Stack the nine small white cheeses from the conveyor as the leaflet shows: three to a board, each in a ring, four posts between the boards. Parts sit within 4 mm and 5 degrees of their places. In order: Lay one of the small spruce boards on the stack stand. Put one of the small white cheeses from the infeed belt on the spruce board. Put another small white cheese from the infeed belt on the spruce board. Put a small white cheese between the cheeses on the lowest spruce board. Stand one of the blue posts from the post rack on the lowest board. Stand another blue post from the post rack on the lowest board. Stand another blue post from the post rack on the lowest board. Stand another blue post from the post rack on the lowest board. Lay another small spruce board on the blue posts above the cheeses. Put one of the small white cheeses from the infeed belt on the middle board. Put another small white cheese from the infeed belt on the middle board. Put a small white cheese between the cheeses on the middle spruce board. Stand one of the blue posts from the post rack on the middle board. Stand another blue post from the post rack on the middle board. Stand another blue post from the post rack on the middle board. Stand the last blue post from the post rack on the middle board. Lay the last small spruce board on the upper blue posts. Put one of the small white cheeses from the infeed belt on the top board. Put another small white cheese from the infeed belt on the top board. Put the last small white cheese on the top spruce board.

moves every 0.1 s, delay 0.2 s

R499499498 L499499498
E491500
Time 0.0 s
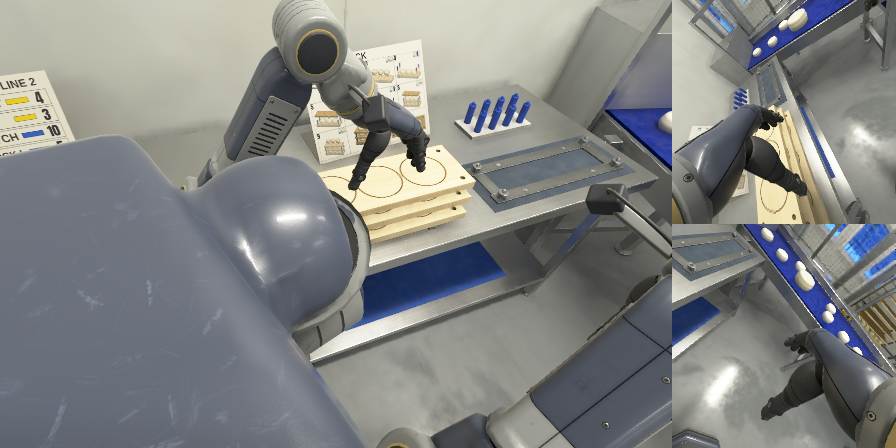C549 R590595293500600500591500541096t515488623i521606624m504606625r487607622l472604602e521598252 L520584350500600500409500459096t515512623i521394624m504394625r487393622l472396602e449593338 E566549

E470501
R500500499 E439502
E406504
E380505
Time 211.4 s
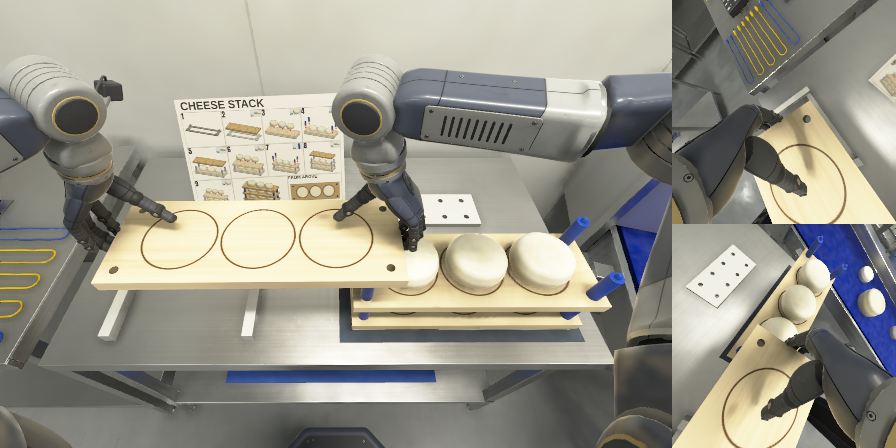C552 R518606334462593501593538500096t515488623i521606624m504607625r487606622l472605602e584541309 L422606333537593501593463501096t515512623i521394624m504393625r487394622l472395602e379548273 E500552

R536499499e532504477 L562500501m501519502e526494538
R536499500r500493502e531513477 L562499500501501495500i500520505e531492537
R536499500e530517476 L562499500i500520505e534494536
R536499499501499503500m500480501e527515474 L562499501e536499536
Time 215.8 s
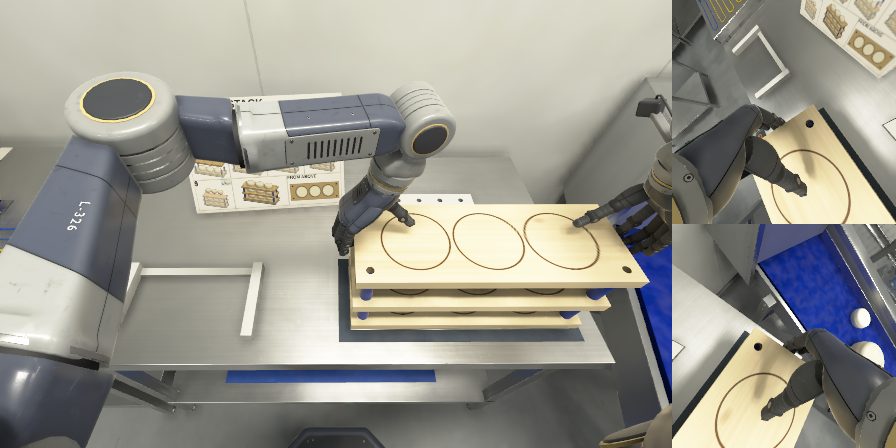C552 R618615337460592501592540502096t515487623i521599626m504597626r487607621l472605602e625553258 L517615338539592503592461500095t515512623i521402627m504402626r487393622l472395602e450550318 E500552

R504485499i500505498m500506500 L496486498i500491497m500497500
R498477500t500499499i500506498m500510498r500502499l500501499 L495479499t500502499i500490496m500491498r500498499l500498499
R484478505500498500500t500489495i500513494m500514495r501508495l500509493 L482479503500501500500t500511494i500483492m500483493r500489494l500492494
R472483511501496499500t500484491i500520488m500520489r501517488l499515488e495490516 L469482507500503500500t500517490i501478486m500477487r500486490l500488490
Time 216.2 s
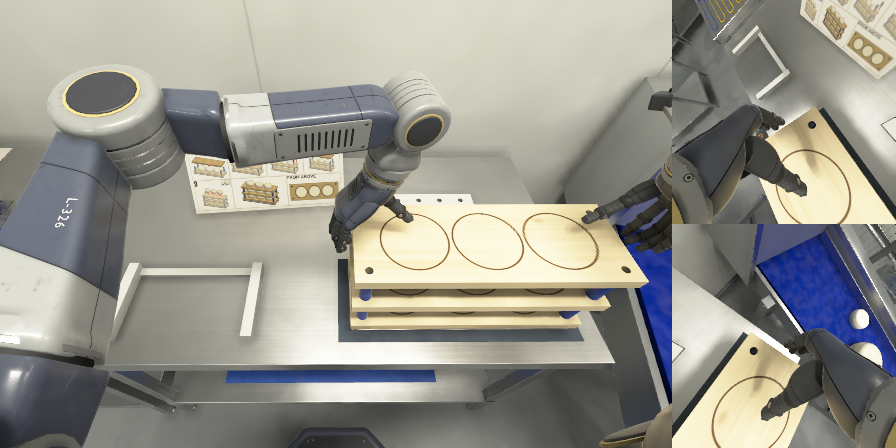C552 R620611337459591501591541501096t515488623i521602625m504601626r487607621l472605602e625552257 L516611338540592502592460500096t515512623i521399626m504400627r487393622l472395602e447549318 E500552

R472490512502491498500t499484491m500516490r500515490l500512490 L467490508501509502500t500516491i501481488e475489496
R478495509503486497500t497491494i501510492m500511493r500509494l500507493 L471495508503514503500t497508494r500492494
R481498507503483497500t500496497m500505497r500503498 L472498507503516504500t500503497r500495497
R481499508504483497500i500502498 L469498507503516504500l499496497
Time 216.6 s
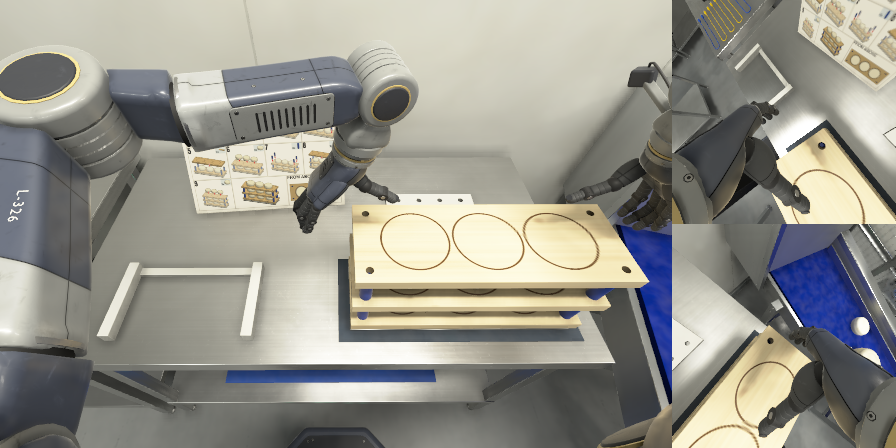C552 R611605342461592499591539512096t515471614i521621615m504621616r488623611l471619591e624548261 L505605341538592500592462490096t515529614i521378614m504377614r487379612l473386595e438544317 E500552

R479499509504483497500 L464499509503516504500
R475498510503483497500 L460500510503516504500l499496496e469493489
R473498511503483497500 L458500511503516504500l499496496e468492486
R473499511504484496500e496499512 L458500511503516504500e467494484
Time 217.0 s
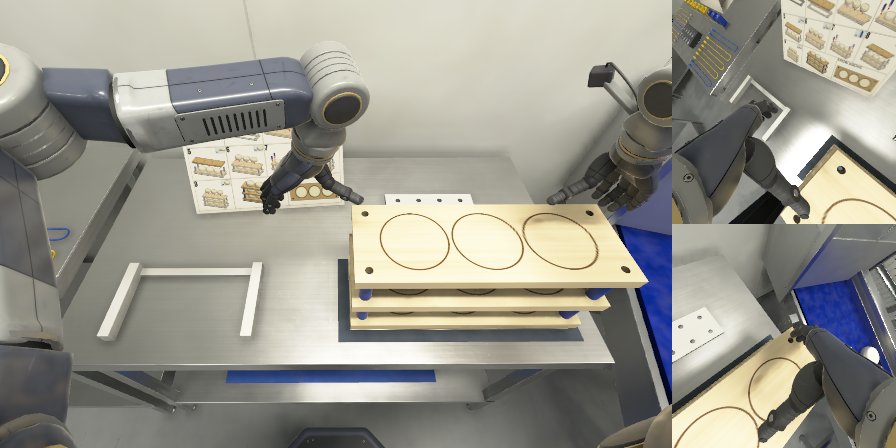C551 R603605345466594494587534535096t515469613i521624612m504624614r488625610l471620589e623548264 L492604345533594496589467469096t515531612i521376612m504376613r487376610l472383593e426542314 E500552

R473500511504484496500e495499513 L458500510503516504500e468497483
R472500511504483497500e495500514 L458500510504516504500e468498481
R471499512504483497500 L458500511504516504500e469498479
R471499512504483497500 L457500511503516504500e469507479
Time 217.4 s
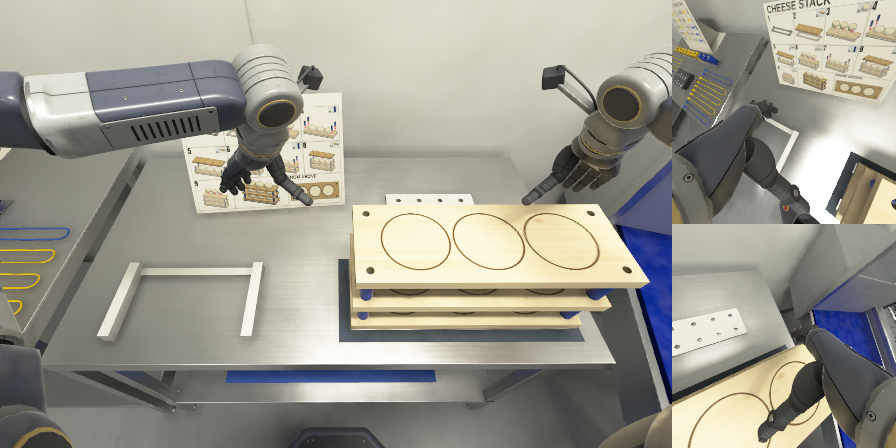C552 R591605351474596491575526560096t515469613i521624612m504625614r488625610l471620589e622548269 L471604350525597492579475443096t515531612i521376612m504376613r487376610l471379588e411539307 E500552

R471500512503483497500 L457500510503516504500e468516478
R471500512503484497500 L458500510503516504500e469521477
R471500512504484497500 L458501510503516504500e472521476
R471500511504483497500 L458501510504516504500e476515475
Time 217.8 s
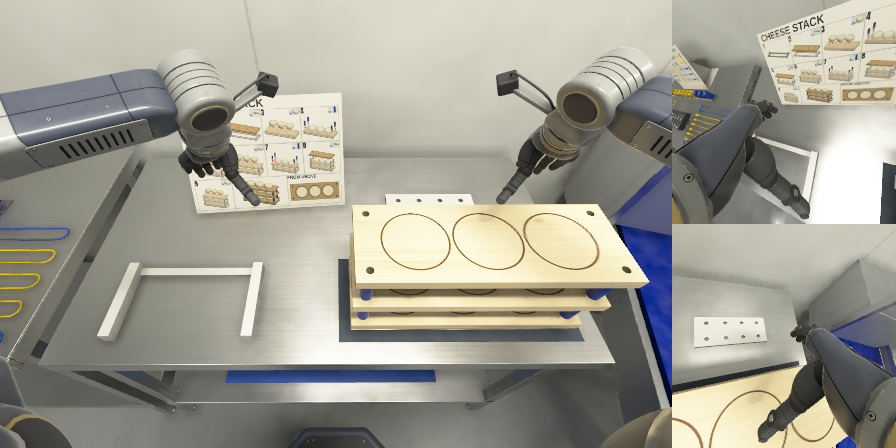C552 R580605357480597490560520578096t515469612i521624612m504625614r488625610l471620589e619548275 L454605355518598492565482426096t515531612i521376612m504376613r487376610l471379588e396542297 E500552

R472499511504483497500 L458500510504516504500e479509474
R472500511504483497500 L459500510503516504500e482505474
R472500512504484497500 L459500510503515504500e485506476
R472500512503484497500 L460500510503515504500e487507478
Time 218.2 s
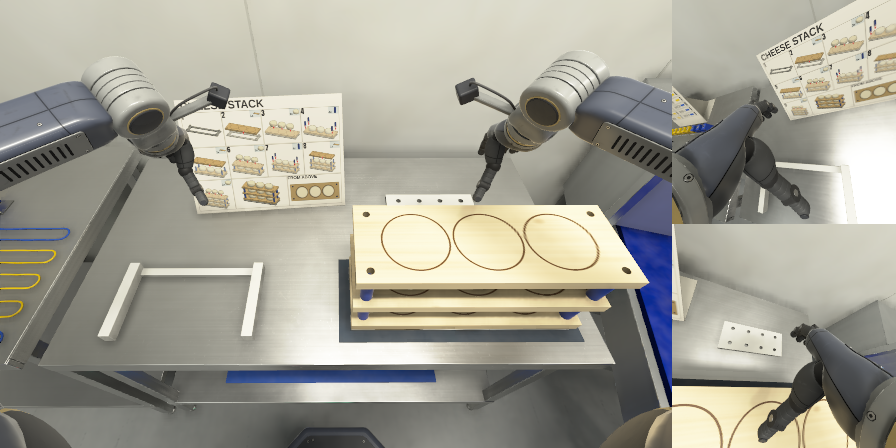C552 R567606362488599491538513591096t515469612i521624612m504625614r488625610l471620589e616549282 L435606360510599493546490412096t515531612i521376612m504376613r487376610l471379588e385549285 E500552

R472500512503483497500 L464500509503514503500
R473500511504484497500 L470500506503512503500
R477500509504486497500 L479499504502508502500
R480500507503488498500 L487500502501505502500
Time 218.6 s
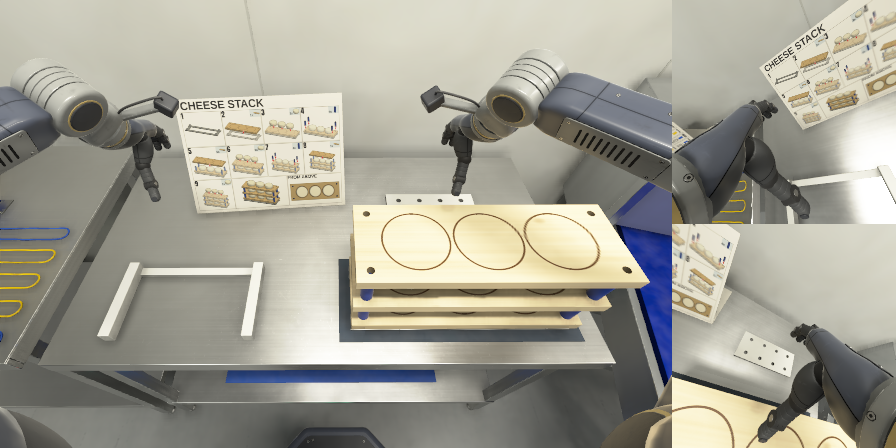C552 R553606369496600494511507599096t515469612i521624612m504625614r488625610l471620589e611550290 L416606366502600496522496403096t515531612i521376612m504376613r487376610l471379588e379551275 E500552

R486500505502491499500 L494499501
R492499503502494499500e494498506 L499499499501501500500
R496499501
hold
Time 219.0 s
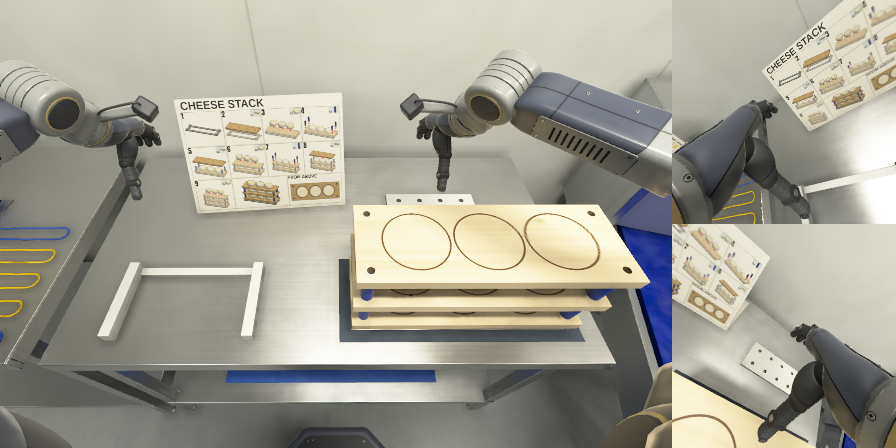C552 R546606373500600497494503600096t515469612i521624612m504625614r488625610l471620589e607552294 L411606367500600498515498401096t515531612i521376612m504376613r487376610l471379588e378553272 E500552

hold
hold
B500499499
B500494491
L501499499 B501485477
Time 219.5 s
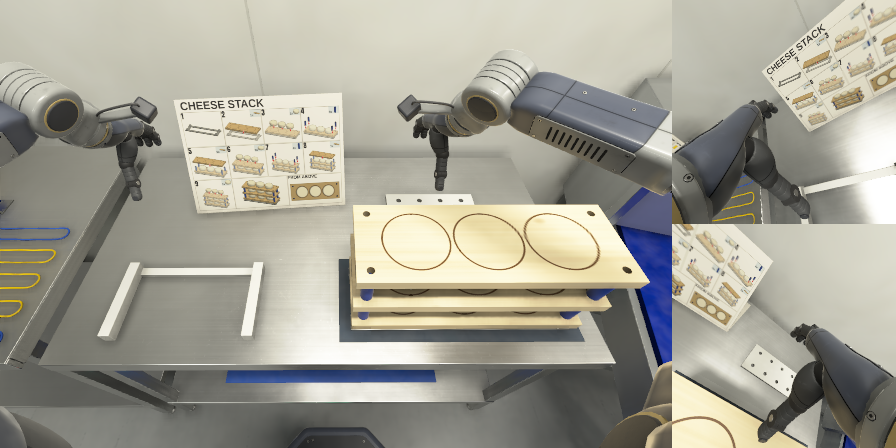C552 R545606373500600498493502600096t515469612i521624612m504625614r488625610l471620589e606551295 L411606367500600498515498401096t515531612i521376612m504376613r487376610l471379588e378554271 E500552

B501475461
B501467448
B501461439
B501458434
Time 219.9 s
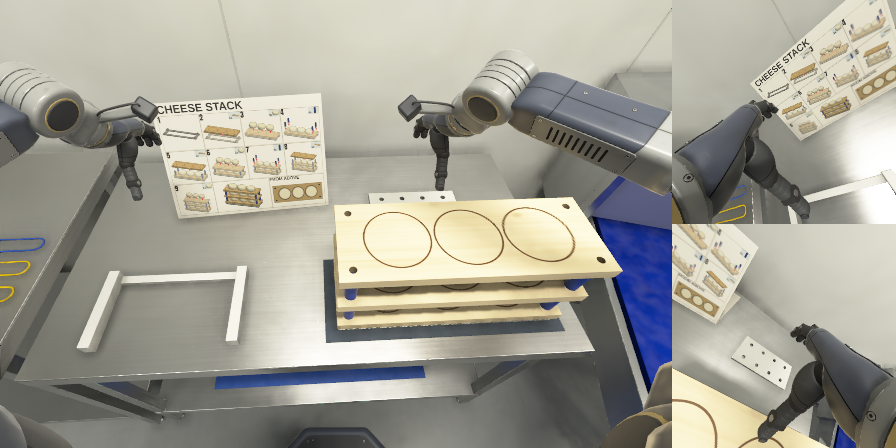C551 R546606373501600498493502600096t515469612i521624612m504625614r488625610l471620589e609551295 L412606367501600498515498401096t515531612i521376612m504376613r487376610l471379588e380554272 E500552

B500459434
B500462438
B501467446
B501474458
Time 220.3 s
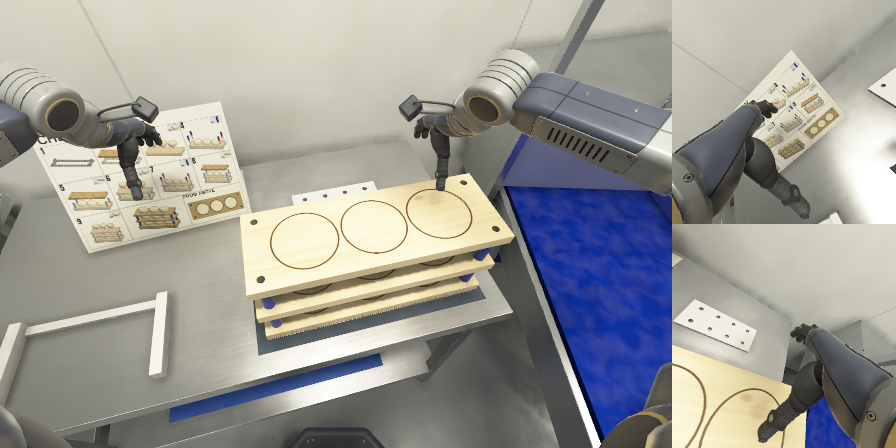C552 R545606373500600498493502600096t515469612i521624612m504625614r488625610l471620589e610551291 L411606367500600498515498401096t515531612i521376612m504376613r487376610l471379588e380554274 E500552

B500483473
B500493489
B501499495
B501501492
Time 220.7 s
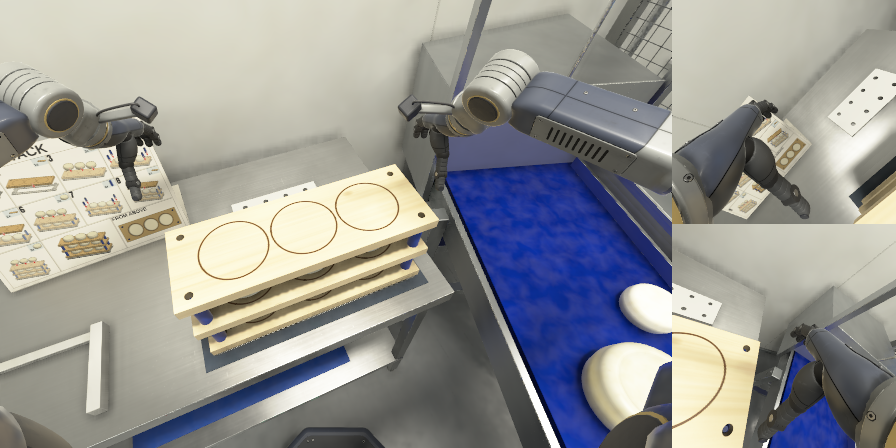C552 R544606373499600498493502600096t515469612i521624612m504625614r488625610l471620589e605551294 L410605367500600498515498401096t515531612i521376612m504376613r487376610l471379588e376554271 E500552

B501501485
B502500478
B502500471
B503500465
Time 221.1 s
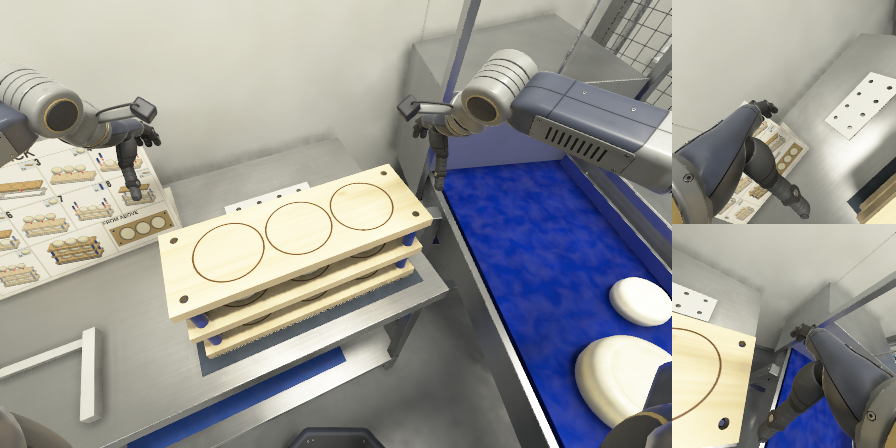C551 R545606373500600498493502600096t515469612i521624612m504625614r488625610l471620589e608551295 L411606367501600498515498401096t515531612i521376612m504376613r487376610l471379588e379554272 E500552

B503500459
B503500453
B504500448
B505500443
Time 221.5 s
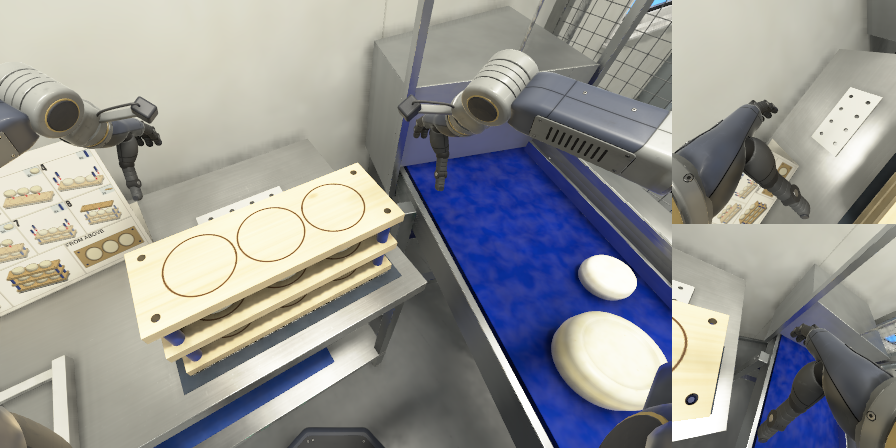C552 R545606373500600498493502600096t515469612i521624612m504625614r488625610l471620589e606551295 L411606367500600498515498401096t515531612i521376612m504376613r487376610l471379588e377554271 E500552

B505500439
B505500434
B505499431
B505499427
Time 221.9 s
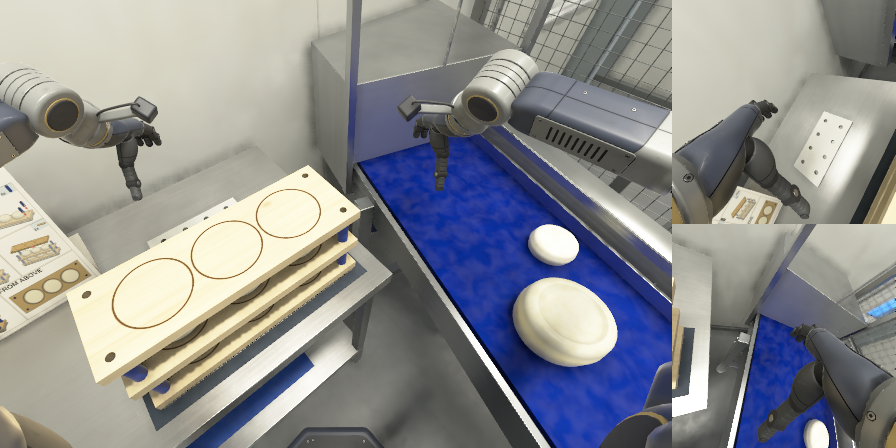C552 R545606373500600498493502600096t515469612i521624612m504625614r488625610l471620589e607551295 L411606367501600498515498401096t515531612i521376612m504376613r487376610l471379588e378554272 E500552

B506500424
B506500422
B506500421
B506500419
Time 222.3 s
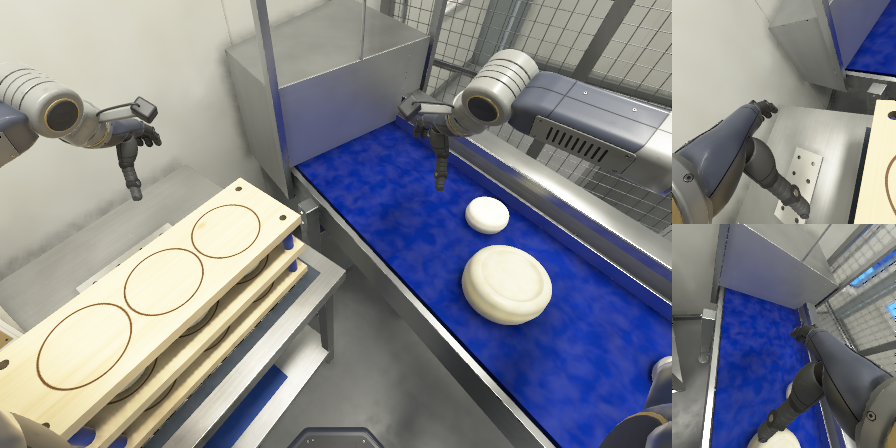C552 R545606373500600498493502600096t515469612i521624612m504625614r488625610l471620589e606551295 L411606367500600498515498401096t515531612i521376612m504376613r487376610l471379588e377554272 E500552

B506500418
B506500418
B506500418
B506499419
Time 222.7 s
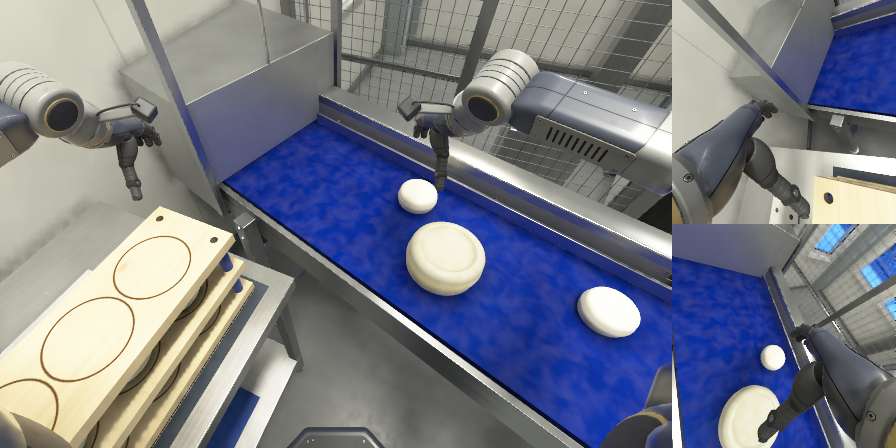C552 R545606373500600498493502600096t515469612i521624612m504625614r488625610l471620589e607551295 L411606367501600498515498401096t515531612i521376612m504376613r487376610l471379588e378554271 E500552

B506499420
B506500422
B506500425
B505500428
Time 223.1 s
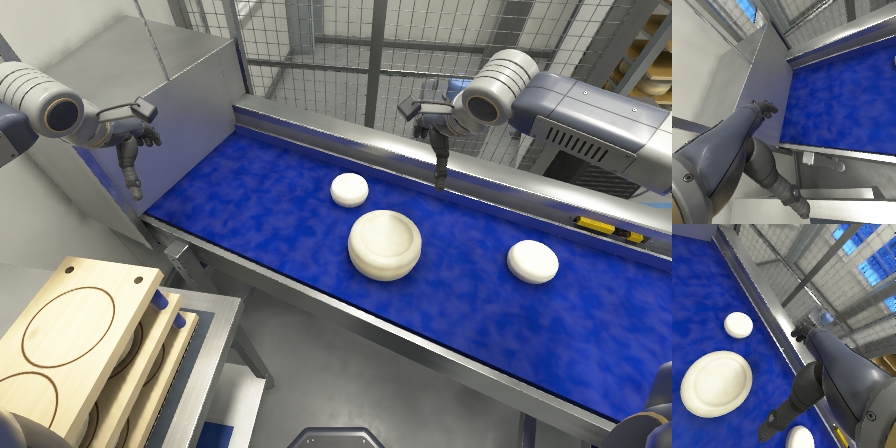C552 R545606373500600498493502600096t515469612i521624612m504625614r488625610l471620589e607551295 L411606367500600498515498401096t515531612i521376612m504376613r487376610l471379588e378554271 E500552

B505500431
B505500434
B505500438
B504500443
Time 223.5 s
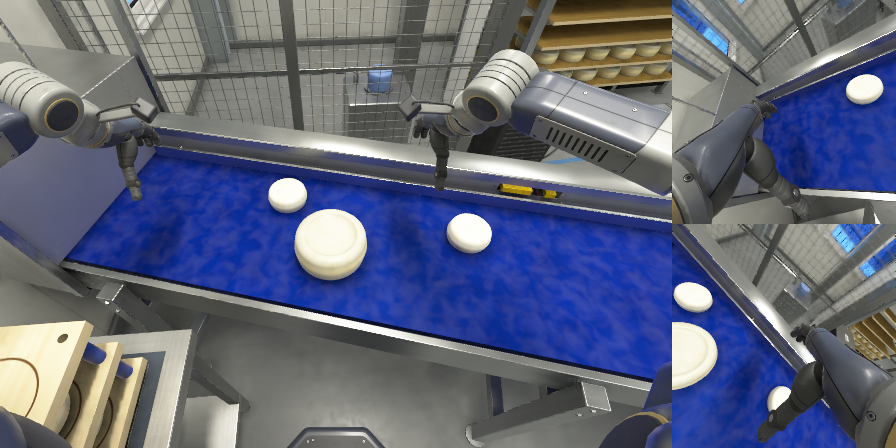C552 R545606373500600498493502600096t515469612i521624612m504625614r488625610l471620589e606551295 L411606367500600498515498401096t515531612i521376612m504376613r487376610l471379588e378554271 E500552

B504500449
B503500454
B503500460
B503500466
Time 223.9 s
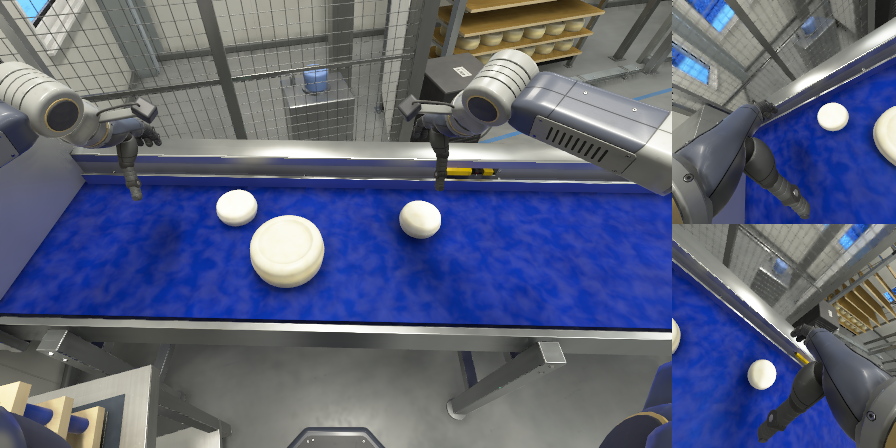C552 R545606373500600498493502600096t515469612i521624612m504625614r488625610l471620589e606551295 L411606367500600498515498401096t515531612i521376612m504376613r487376610l471379588e377554271 E500552

B502500471
B501500477
B501500484
B501500491
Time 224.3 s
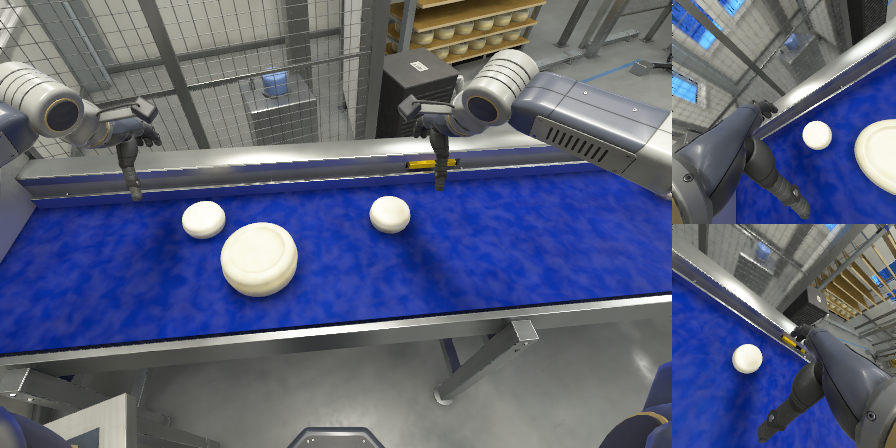C552 R545606373500600498493502600096t515469612i521624612m504625614r488625610l471620589e606551295 L411606367500600498515498401096t515531612i521376612m504376613r487376610l471379588e377554271 E500552

hold
hold
R497509504 L498509503
R493521510500499500500 L497521508500499500500
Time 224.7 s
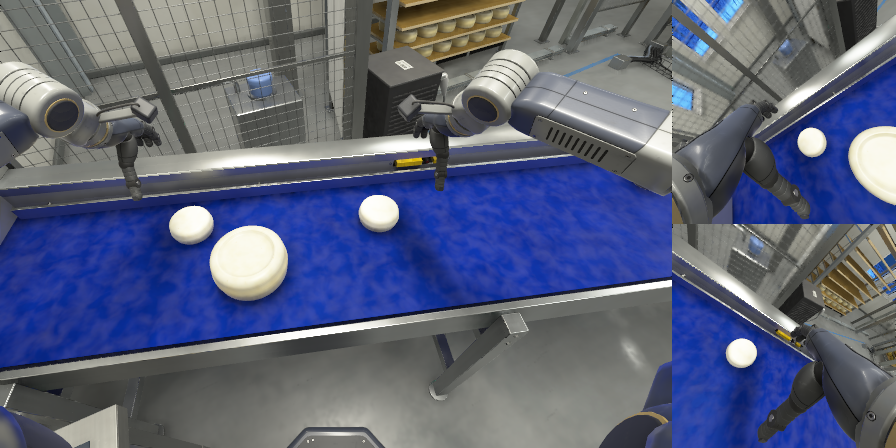C552 R545606373500600498493502600096t515469612i521624612m504625614r488625610l471620589e606551295 L411606367500600498515498401096t515531612i521376612m504376613r487376610l471379588e377554271 E500552

R489533516 L495533514500498500500
R487541521500499500500e481523518 L493541518500497500500e508522517
R486544522500499500500e477524519 L492546519500497500500e510522518
R486544522500499500500e474524518 L492546519500497500500e512522520
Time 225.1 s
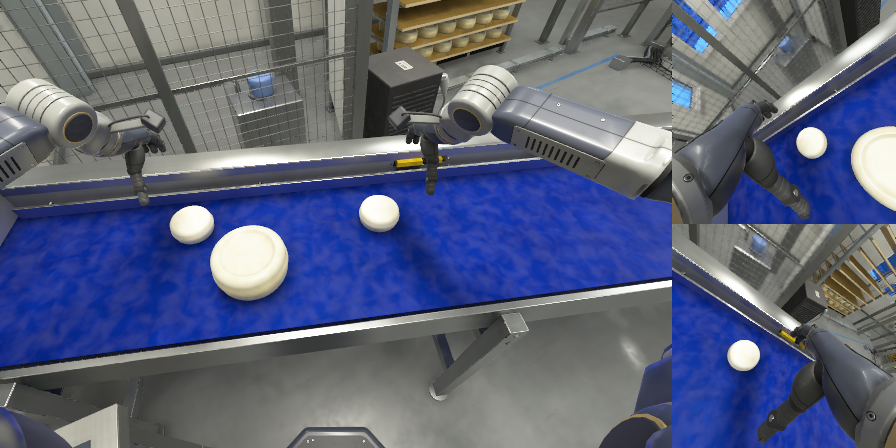C551 R542615378500600498492502600096t515469612i521624612m504625614r488625610l471620589e603557299 L409614371501600498517498401096t515531612i521376612m504376613r487376610l471379588e379559275 E500552

R486545521500498500500e472524517 L493545518500497500500
R486544520 L493543517500497500500
R488538518501499500500 L494538514500497500500
R491533515501499500500 L495532511
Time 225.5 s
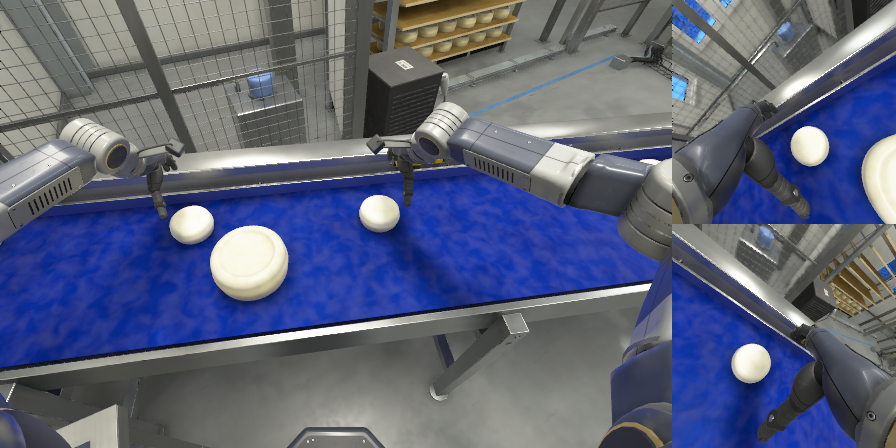C552 R536635388500600496490504599096t515469612i521624612m504625614r488625610l471620589e592567306 L406635380501600497521496402096t515531612i521376612m504376613r487376610l471379588e384569282 E500552

R493529512 L496528509501499501500e514515513
R494527509 L498525507e514513513
R497521504 L499520504e511511508
R499515500 L500515501
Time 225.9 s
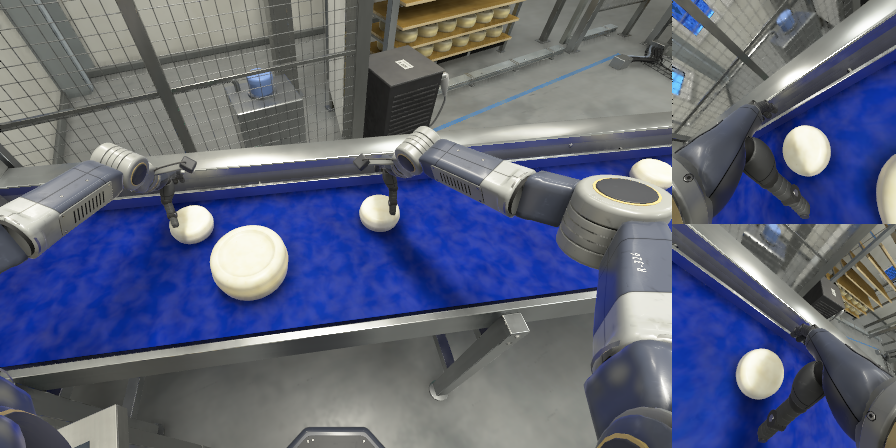C552 R531651395500600496488504599096t515469612i521624612m504625614r488625610l471620589e581577310 L403651386501600496524496403096t515531612i521376612m504376613r487376610l471379588e390578288 E500552

R500508499 L501507499
hold
hold
hold
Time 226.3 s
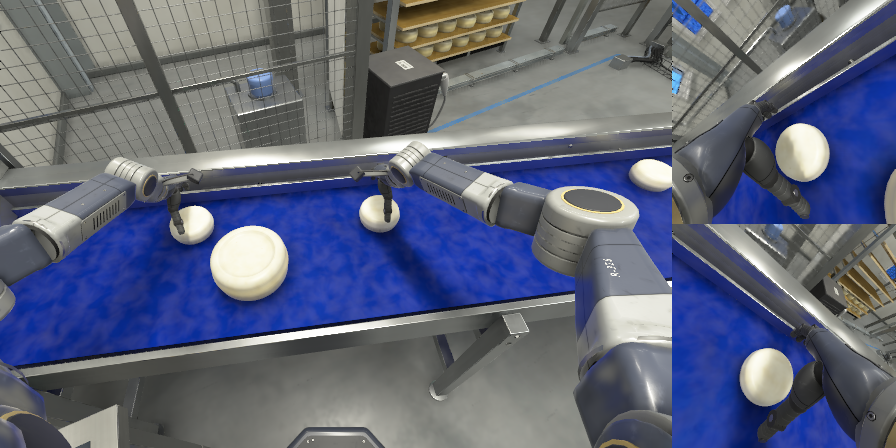C552 R530659397500600496488504599096t515469612i521624612m504625614r488625610l471620589e576581311 L403659387501600496524496403096t515531612i521376612m504376613r487376610l471379588e393582289 E500552

hold
R501507499 L501507499
R502516498 L501515498
R502523498 L502522498
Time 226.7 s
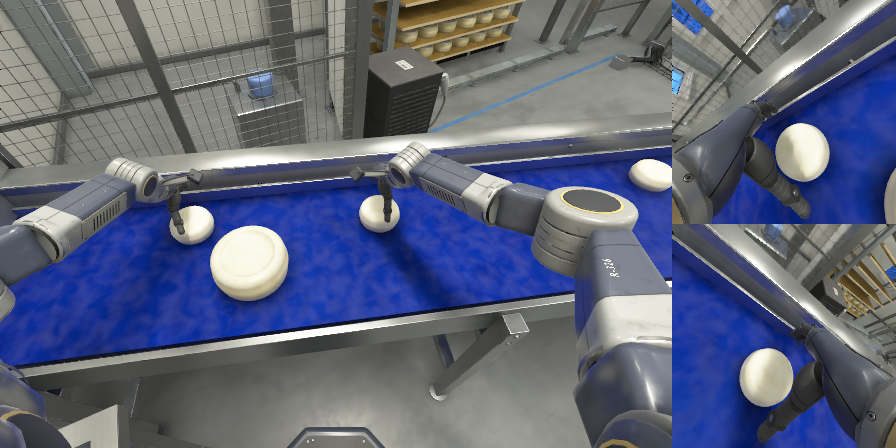C552 R530659397500600497489503599096t515469612i521624612m504625614r488625610l471620589e576581311 L402659387501600497524497403096t515531612i521376612m504376613r487376610l471379588e392582290 E500552

R501525498 L501525499
R501526497 L501526498
R501524498 L501524498e512511506
R501518498e486508500 L501517498
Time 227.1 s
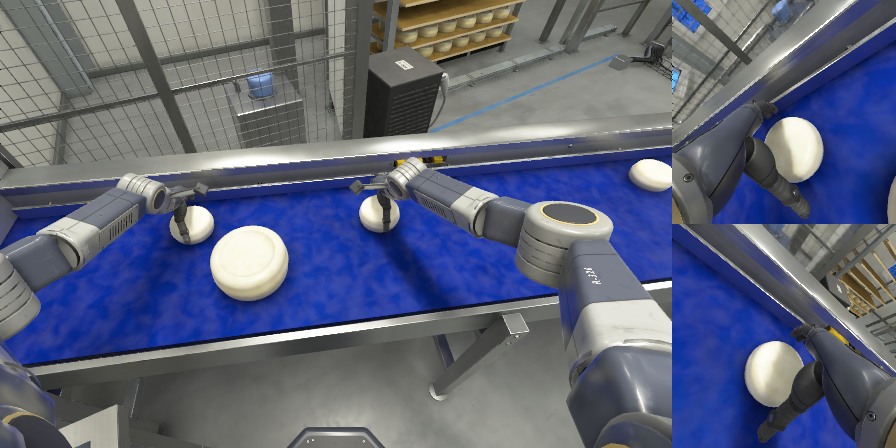C552 R530670396500600496489504599096t515469612i521624612m504625614r488625610l471620589e573587310 L403670387501600496524496403096t515531612i521376612m504376613r487376610l471379588e396587290 E500552

R501511498 L501510498
R502504498 L501505498
hold
hold
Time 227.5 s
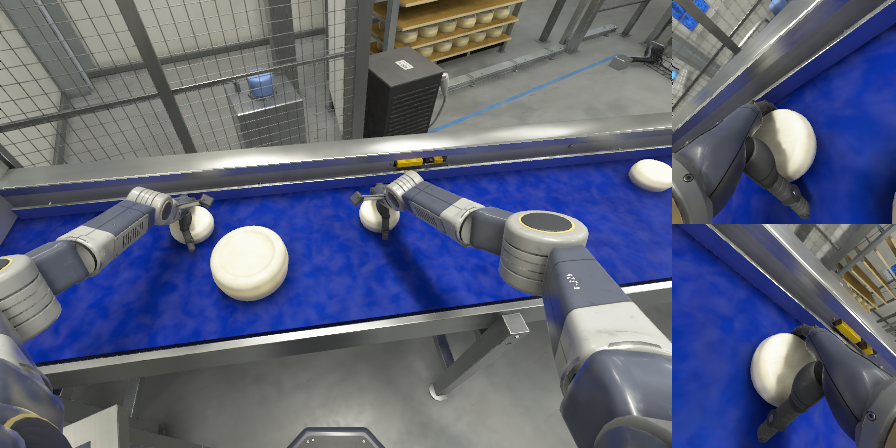C552 R531677396500600496488504599096t515469612i521624612m504625614r488625610l471620589e568591309 L403677387501600496524496403096t515531612i521376612m504376613r487376610l471379588e399591292 E500552

Rt500505502i500496503m500495503r500496503l500499502 Lt500496502i500505504m500504503r500504503l501504504
Rt500510506i500488508m500487508r500488509l501492508 Lt500491506i500513509m500512508r500512509l501511510
Rt500512507i500488509m500487509r500488508l501491508 Lt500489507i500513509m500511508r500512508l501511510
R500499498t500508505i500495504m500488508r500487508l501489509 Li500500499m500511507r500513508l500511509
Rt500501501i500503497m500488504r500487505l500489508 Lt500500501m500511505r500513504l500510506
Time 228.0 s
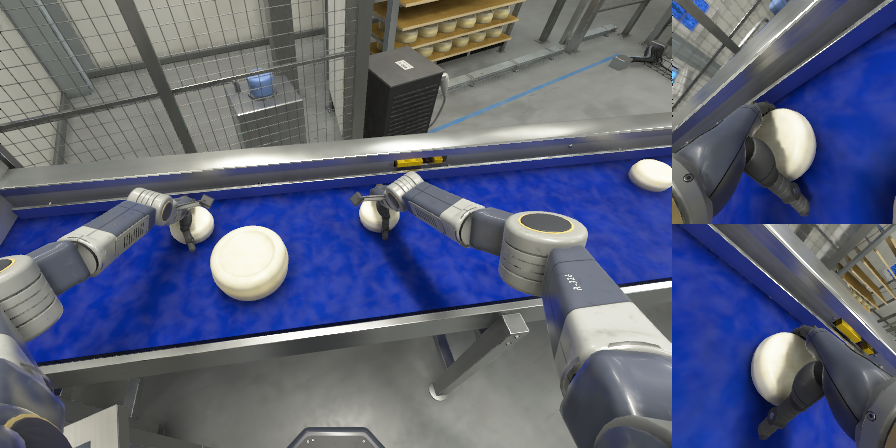C552 R531677396500600497489503599096t515473615i521620615m504619617r488620613l471618591e568591309 L403677387501600497524497403096t515527614i521379616m504380617r487380614l471384593e400591292 E500552

Rt500496497i500492503m500498500r500495503l500493505 Lt500509494m500512503r500512502l501512507
Rt500507502i500486506m500496500 Lt500502498i499508504m500501500r500499500l501500500
Rt501521506i500480508m500494500 Lt500485504i499515507m500500499r500494499l500496498
Rt501525507i499481506m500492501 Lt501469510i499520508m500501499r500495500
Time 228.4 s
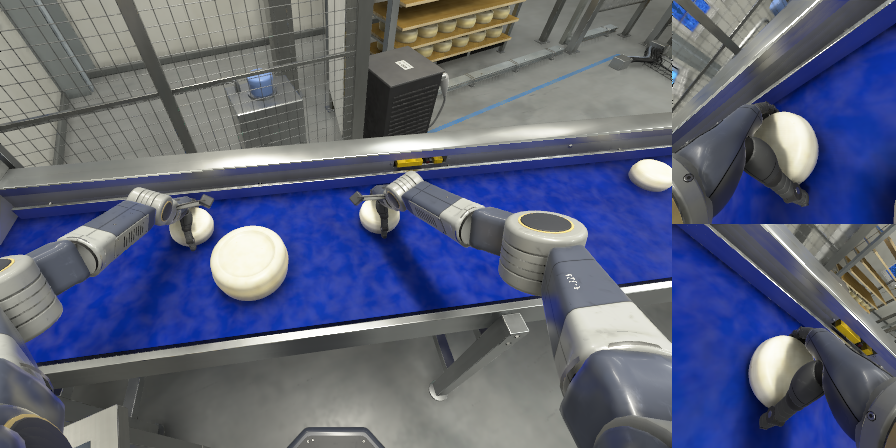C552 R531677397500600497489503599096t515479619i521618617m504609624r488606621l472606601e568591309 L403677387501600497524497403096t515522618i522381616m504391624r487395621l472397603e400591292 E500552

Rt502523505i499479506m500489502r500498500l500501499 Lt501478507m500505500
Rt501525504i499476508m500486503r500494500l500498501 Lt500487504i500512504m500508502r500503501l500501501
Li499513504m500510502r500504501
R500500498t500523504i499473508 L501498500t500490502i499514505
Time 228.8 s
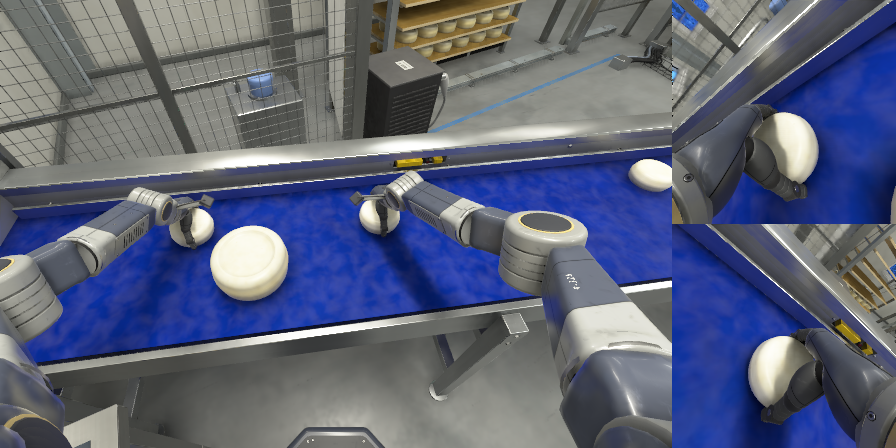C551 R531677397500600497488503599096t515487621i521610621m504607624r488606622l472602604e568591310 L403677387501600496524496403096t515513621i521391621m504392623r487392621l472395602e400591292 E500552

R500492498i499473508m500489501 L502490500t499488502i499515504r500503501
R500482497t498524504r500495501 L502480500
R501471498 L500470499t498486503i499516505m501509502
R502464498 L501465497t498485503m501510502
